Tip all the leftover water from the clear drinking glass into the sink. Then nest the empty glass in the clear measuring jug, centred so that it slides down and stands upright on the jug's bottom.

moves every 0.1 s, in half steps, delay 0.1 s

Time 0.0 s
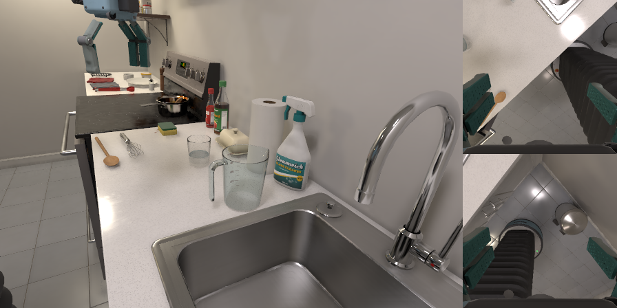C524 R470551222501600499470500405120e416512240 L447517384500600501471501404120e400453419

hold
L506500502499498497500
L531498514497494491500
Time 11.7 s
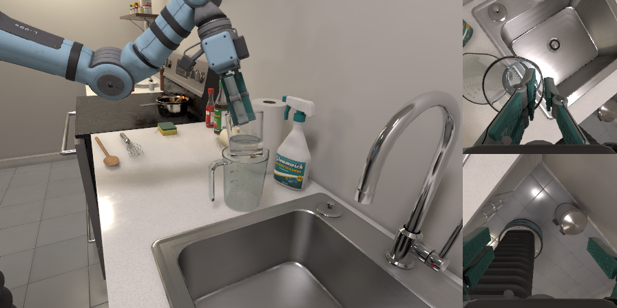C524 R470551222501600499470499405120e416512240 L510537371535591479484483403011e443522386

L539528391494522491500
L537538394492522490500
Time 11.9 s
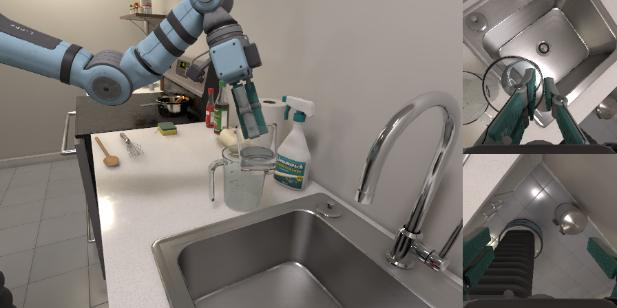C524 R470551222501600499470499405120e416512240 L514540359535590474476482405011e445523377

L535548393492522490500
L533554394494522488500
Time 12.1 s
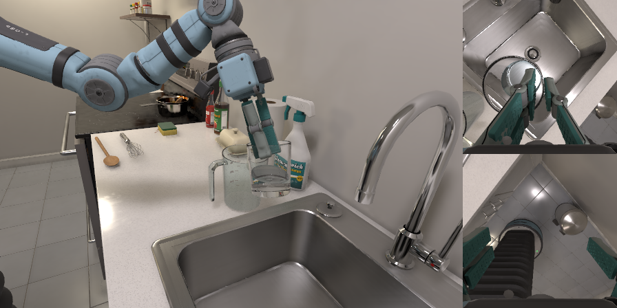C524 R470551222501600499470499405120e416512240 L518545348536588469467480407011e446523370

L531560395490524486500
L531558407486522485500
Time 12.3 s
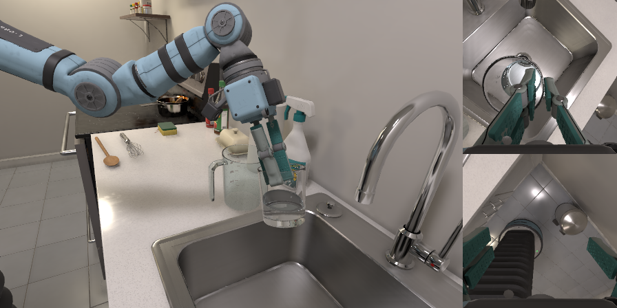C524 R470551222501600499470499405120e416513240 L522552337536586463458479412011e446524364

L521548427480516486500
L509528452473504486500
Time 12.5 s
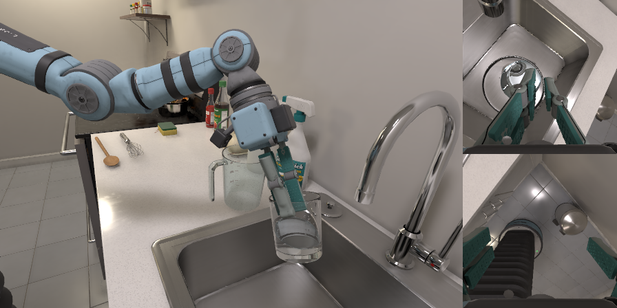C524 R470551222501600499470499405120e416513240 L525557330536582456452476415011e446524362

L498506479466494489500
L489488495461490493500
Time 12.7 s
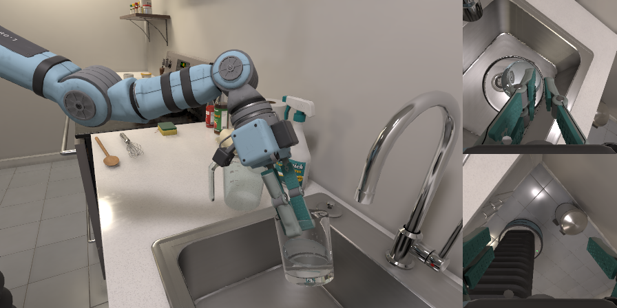C524 R470551222501600499470500405120e416512240 L525559325540576448451470418011e445526361

L488480504460488494500
L489482502461488497500
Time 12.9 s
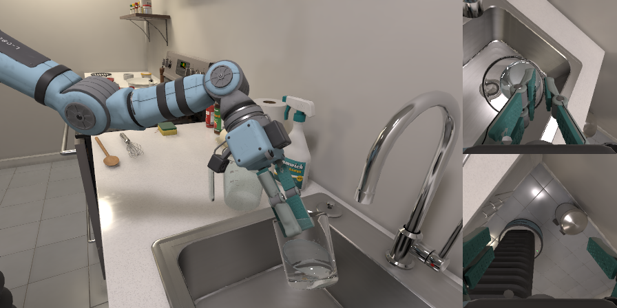C524 R470551222501600499470500405120e416512240 L524558325544567440453460422011e442531365

L491484503462490498500
L493484503467492499500
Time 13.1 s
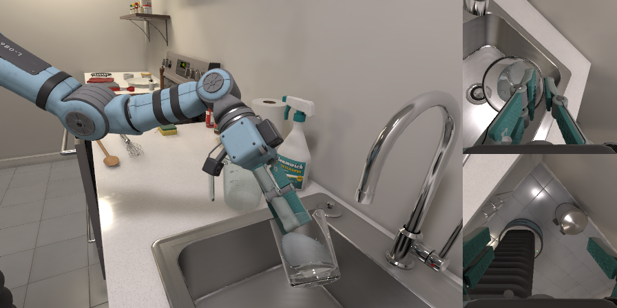C524 R470551222501600499470500405120e416512240 L523556325547555431456447428011e438537370

L492484504468492500500
L491486503467492499500
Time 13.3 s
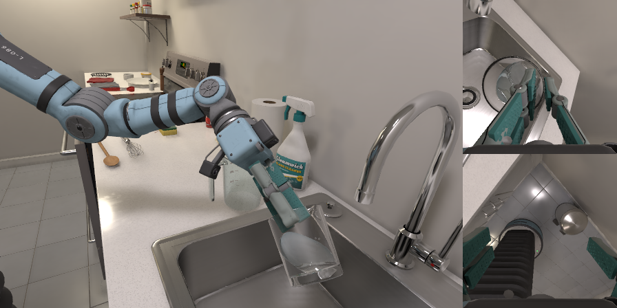C524 R470551222501600499470500405120e416512240 L523555325549548427457441432011e437538371

L489488505467494499500
L488488506467494499500
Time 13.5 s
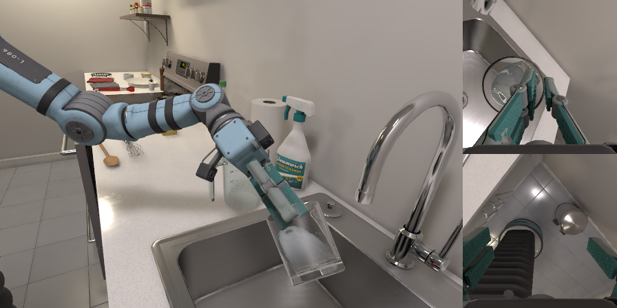C524 R470551222501600499470500405120e416512240 L522554325551539423459433438011e435540374

L488488506468494500500
L488490506468496500500
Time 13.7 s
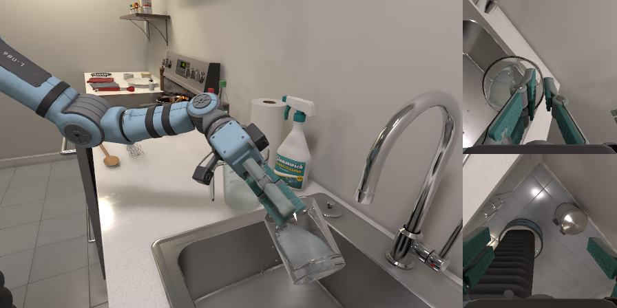C524 R470551222501600499470500405120e416512240 L520552326553527420460424448011e431544377

L489490505467498502500
L491490506467496502500
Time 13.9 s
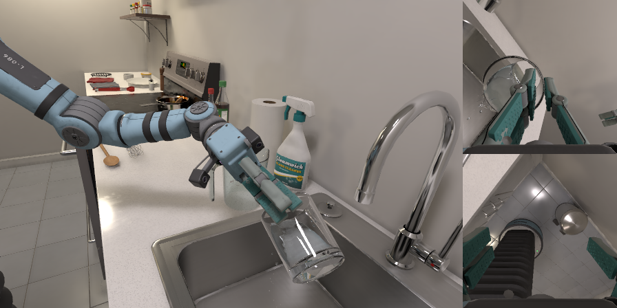C524 R470551222501600499470500405120e416512240 L519551326553518417461418457011e430545378

L490492508467496502500
L487494508466498500500
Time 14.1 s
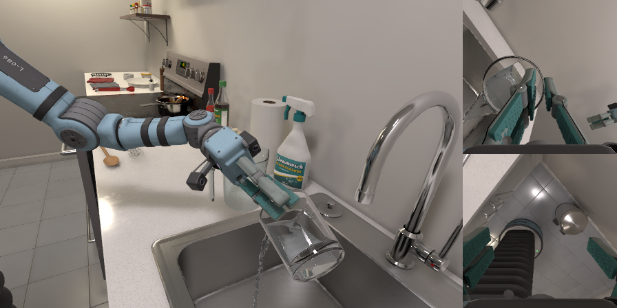C524 R470551222501600499470500405120e416512240 L519551327555508417462414467011e428546378

L487496508463500501500
L487496508460500501500
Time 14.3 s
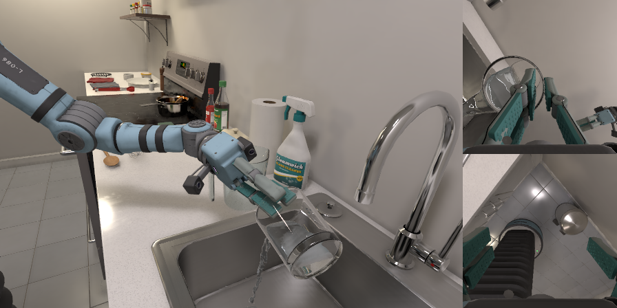C524 R470551222501600499470500405120e416512240 L517550328555496416462410479011e427547378

L487498508460500501500
L487500508463500501500
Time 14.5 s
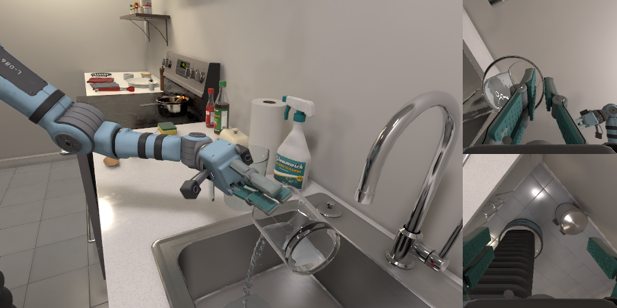C524 R470551222501600499470500405120e416512240 L516550329555484418463408493011e426548377

L491500506472502502500
L493500503482502502500
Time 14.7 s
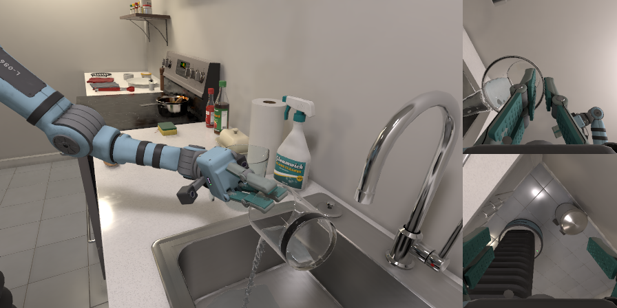C524 R470551222501600499470500405120e416512240 L515551330555475420463407504011e427548376

hold
hold
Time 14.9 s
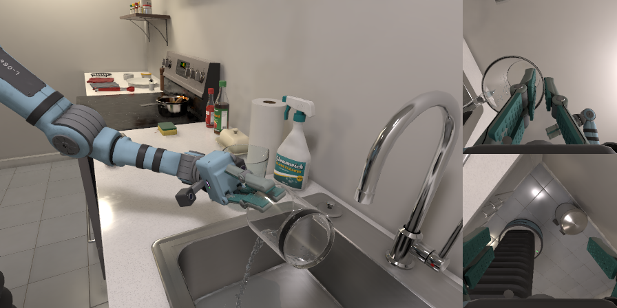C524 R470551222501600499470500405120e416512240 L515551330555473421464407507011e427548375

L497496501498500499500
hold
